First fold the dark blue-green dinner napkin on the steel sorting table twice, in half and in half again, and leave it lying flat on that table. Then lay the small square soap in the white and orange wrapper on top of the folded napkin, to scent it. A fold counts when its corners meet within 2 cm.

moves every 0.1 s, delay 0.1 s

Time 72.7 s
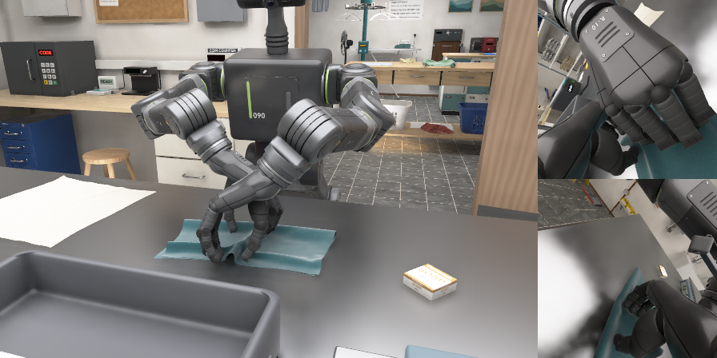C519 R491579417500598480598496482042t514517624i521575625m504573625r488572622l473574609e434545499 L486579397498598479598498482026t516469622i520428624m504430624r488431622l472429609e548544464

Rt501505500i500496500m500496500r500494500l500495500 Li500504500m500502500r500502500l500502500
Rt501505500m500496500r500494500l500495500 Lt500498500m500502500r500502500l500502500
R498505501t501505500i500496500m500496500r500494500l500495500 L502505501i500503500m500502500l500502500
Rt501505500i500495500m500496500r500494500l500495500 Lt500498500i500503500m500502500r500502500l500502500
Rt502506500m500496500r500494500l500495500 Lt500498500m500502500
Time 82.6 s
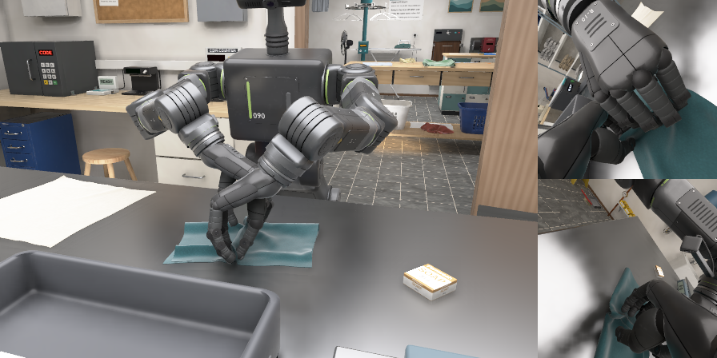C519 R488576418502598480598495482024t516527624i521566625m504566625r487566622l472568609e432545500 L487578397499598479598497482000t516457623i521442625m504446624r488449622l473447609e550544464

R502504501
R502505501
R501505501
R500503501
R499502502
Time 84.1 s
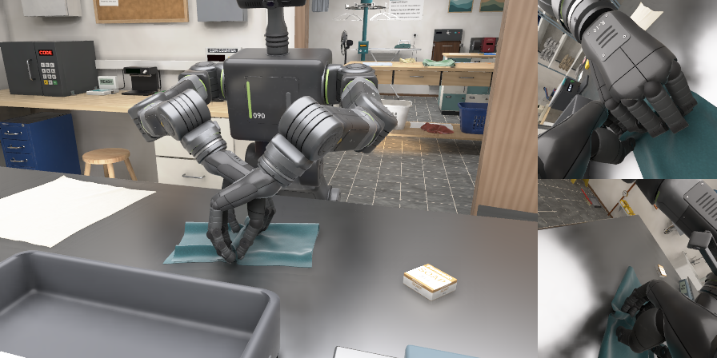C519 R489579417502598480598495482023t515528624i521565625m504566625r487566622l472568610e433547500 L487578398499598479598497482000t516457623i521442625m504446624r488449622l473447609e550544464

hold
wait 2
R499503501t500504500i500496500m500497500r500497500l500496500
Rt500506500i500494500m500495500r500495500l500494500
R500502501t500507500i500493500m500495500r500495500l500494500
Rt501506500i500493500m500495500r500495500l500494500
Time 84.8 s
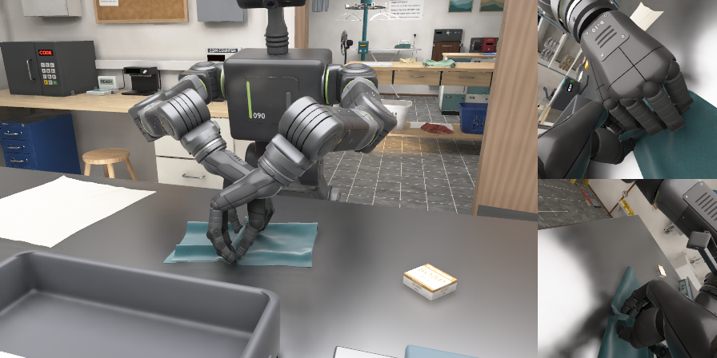C519 R489579417502598480598494482013t515534625i521561626m504562625r487562622l472563610e433546500 L487578398499598479598497482000t516457623i521442625m504446624r488449622l473447609e549544464

R499502502t500506500i500493500m500495500r500495500l500494500
R498502502t500506500i500493500m500495500r500495500l500494500
Rt500506499i500492499m500495500r500495500l501494500
Rt500507500i500492498m500494500r500495500l501494500
Rt500507499i500495498m500494499r500495500l500494500
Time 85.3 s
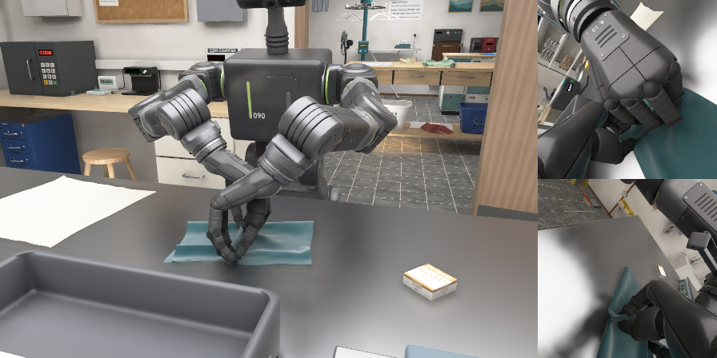C519 R489579417502598480598494482000t515539625i521553626m504555626r487555622l472554610e433547500 L487578398499598479598497482000t516457623i521442625m504446624r488449622l473447609e550544464

Rt501503499m500494499r500494500
Rm500493499r500494500
Rt502512497i500495498m500497498
Rt502522494i499492497m500497497
Rt503529490i499489495m501495496
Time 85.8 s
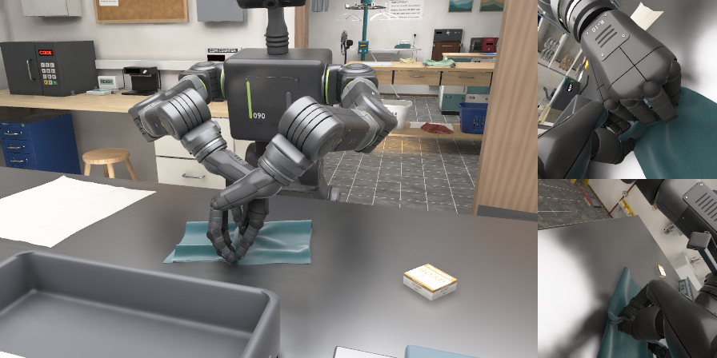C519 R489579417502598480598495482000t513538626i521550625m504553626r487547622l472549610e433546500 L487578398499598479598497482000t516457623i521442625m504446624r488449622l473447609e550544464

Rt504531489i498487495m501493496
hold
hold
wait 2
R500500502500500502500t506528490r500501500
R500500502501500503500t505518494i501492497m500497498r500505500l499505500
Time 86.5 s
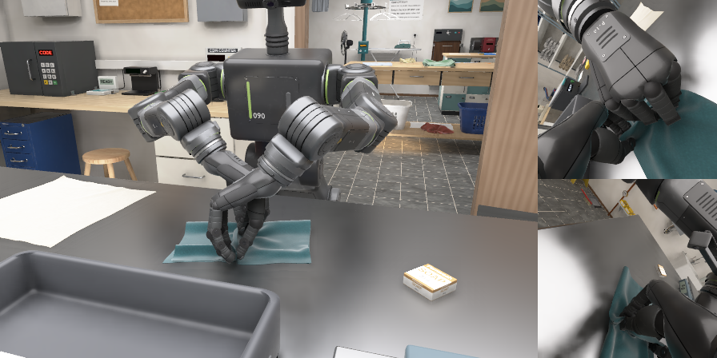C519 R489579417502598480598495482000t511540626i519552626m504554626r487547622l472549610e432547500 L487578398499598479598497482000t516457623i521442625m504446624r488449622l473447609e550544464

R500500501501500503500t504501498i502505500m500505499r500511500l498514501
Rt504490499i502511500m500510499r500515501l500514500
Rt503489498i501514499m500510499r501510500l501512500
Rt502489498i501515498r500508499l502505499
R500501502t500495500i501513499r500504499l501503499
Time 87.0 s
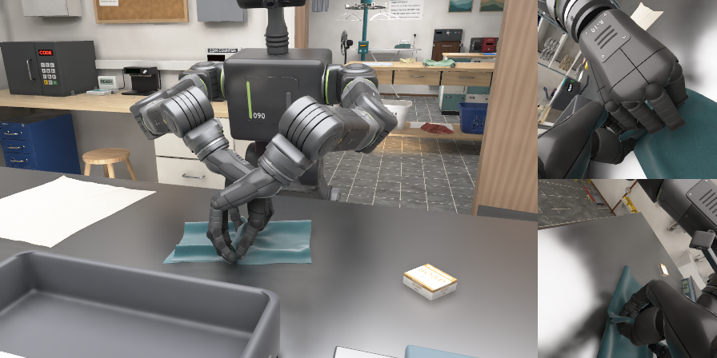C519 R489579417498598481598498482012t515533625i521557625m504563625r487561622l472564610e434545499 L487578398499598479598497482000t516457623i521442625m504446624r488449622l473447609e550544464

Rt500499501i501509500m500500501
Rt500502500i500507500m500501500r500499500l500499500
R500500501t501509498i500498501m500499500r500497500
Rt502516496i499492500m500497499l500498500
Rt502518494i499489499m500496498
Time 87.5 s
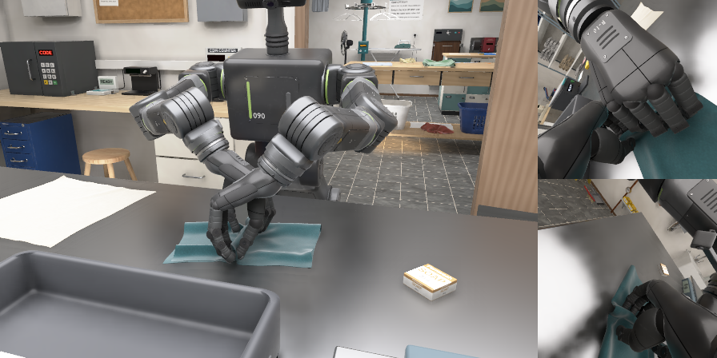C519 R489579418498598481598498482022t515531624i521570624m504565625r487564621l473565609e434545499 L487578398499598479598497482000t516457623i521442625m504446624r488449622l473447609e550544464

Rt501512496m500496499l500499500
Rt498486504i501502502m500502501r500503500l500503500
Rt498481506i501505503l500503500
hold
Rt500495501i501506502
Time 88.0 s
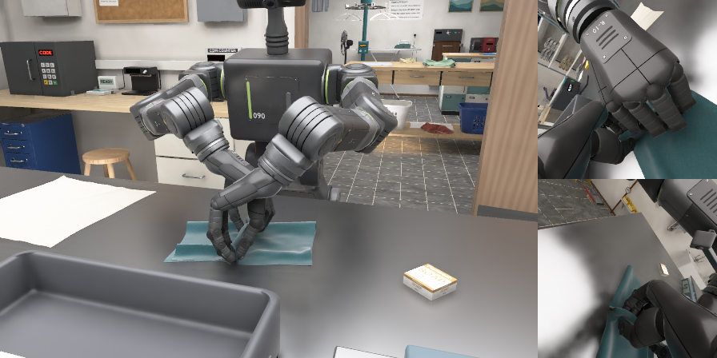C519 R489579417498598481598498482014t515533624i521561625m504563625r487565621l473567609e434545499 L487578398499598479598497482000t516457623i521442625m504446624r488449622l473447609e550544464

Ri501506501
Rt500501499i501507501
R500501502
R499501502500500502500i500507502
R497501502501500504500
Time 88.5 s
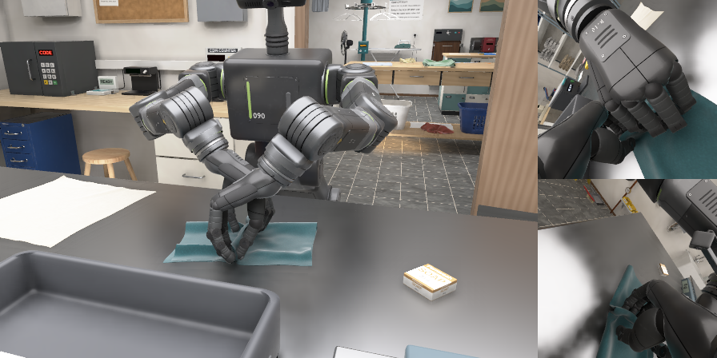C519 R488579418498598481598499482021t515529624i521564625m504564625r487565621l473567609e433545499 L487578398499598479598497482000t516457623i521442625m504446624r488449622l473447609e550544464

R496501502
R494501502
R493501502i500503500
R493502502
Ri500498499
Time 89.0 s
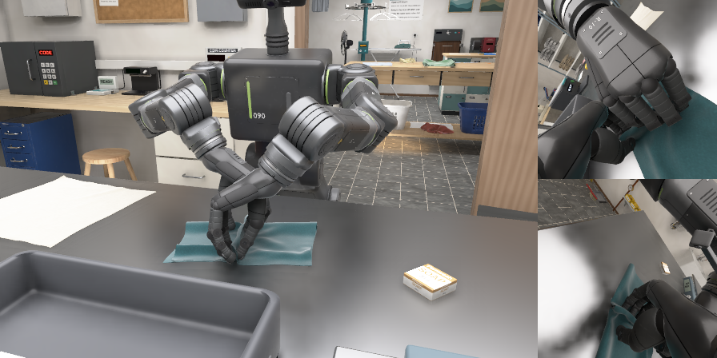C519 R487579418496598482598501482024t515529624i521571627m504564625r487565621l473567609e433544499 L487578398499598479598497482000t516457623i521442625m504446624r488449622l473447609e550544464

Ri500496499
R498501501i500495499
Ri501495499
Ri501495499
hold
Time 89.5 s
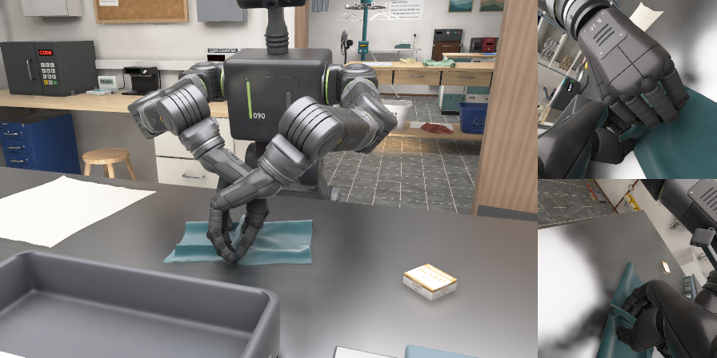C519 R486579418495598482598501482021t515529624i521565625m504564625r487565621l473567609e432545499 L487578397499598479598497482000t516457623i521442625m504446624r488449622l473447609e550544464

Ri500497500
hold
R499498501
R499497501
R500497501499500499500i499501500
R501497501499500497500
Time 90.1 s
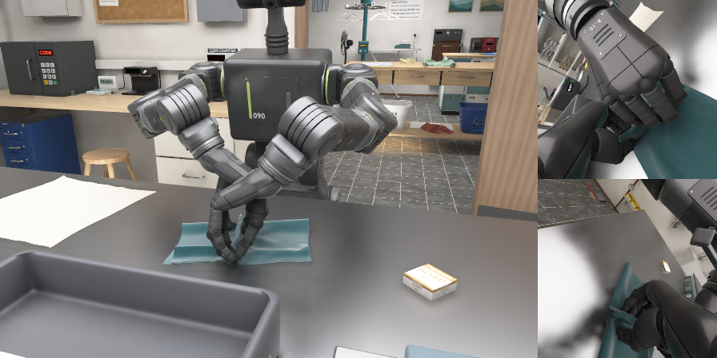C519 R486579418495598481598501482020t515529624i521563625m504564625r487565621l473567609e432545499 L487578397499598479598497482000t516457623i521442625m504446624r488449622l473447609e550544464

R501498501499500497500i500502500
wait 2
R500499502
hold
Rt500501500i500499500m500498500r500498500l500498500
Rt500504500i500496500m500496500r500495500l500495500
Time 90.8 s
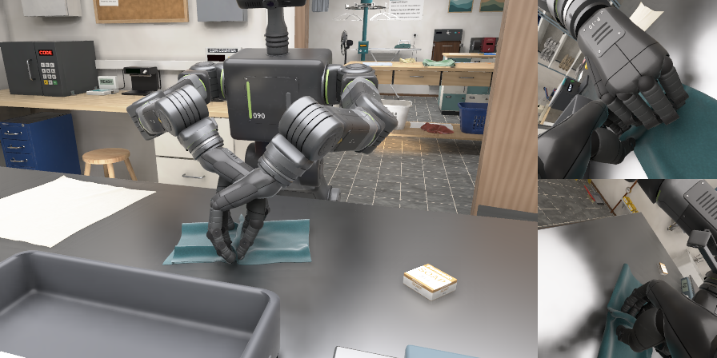C519 R486578418498598481598499482020t515529624i521565625m504564625r487565621l473567609e432545500 L487578397499598479598497482000t516457623i521442625m504446624r488449622l473447609e550544464

Rm500496500
Rt500504500i500496500m500495500r500495500l500495500
Rt500504500i500496500m500495500r500495500l500495500
Ri500496500m500495500r500495500l500495500
Rt500504500i500496500m500495500r500495500l500495500
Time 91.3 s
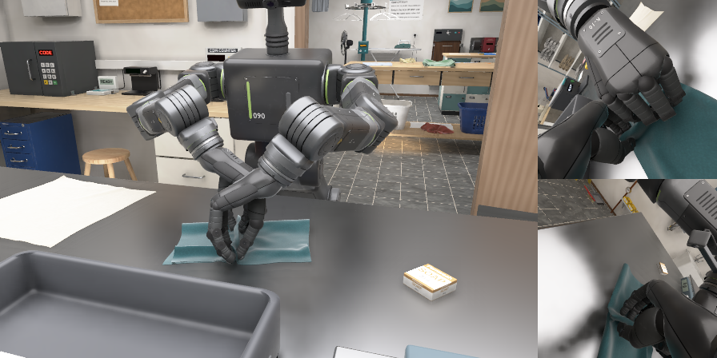C519 R486578418498598481598499482007t515535624i521558625m504556625r487557622l473558609e432545500 L487578397499598479598497482000t516457623i521442625m504446624r488449622l473447609e550544464

Rt500504500i500496500m500495500r500495500l500495500
Rt500504500i500496500m500495500r500495500l500495500
Rt500504500i500495500m500495500r500495500l500495500
Rt500505500i500495500m500494500r500495500l500495500
Rt500506500i500494499
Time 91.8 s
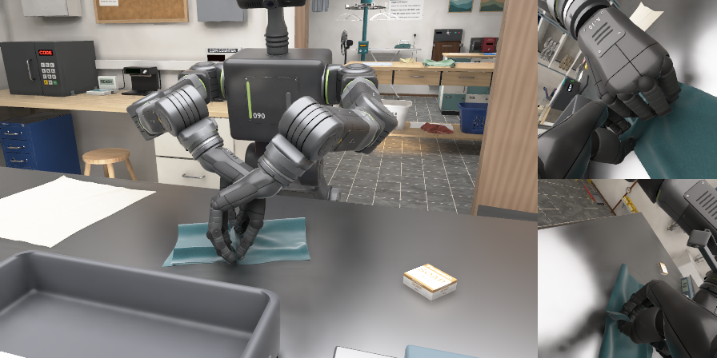C519 R486578418498598481598499482000t515537625i521553626m503551627r487549622l472551609e432545500 L487578397499598479598497482000t516457623i521442625m504446624r488449622l473447609e550544464

Rt500505499m501497498
Rt501513496i499493498m501495497
Rt502521492i498489496m501492496
Rt502526490i498486495m501491496
hold
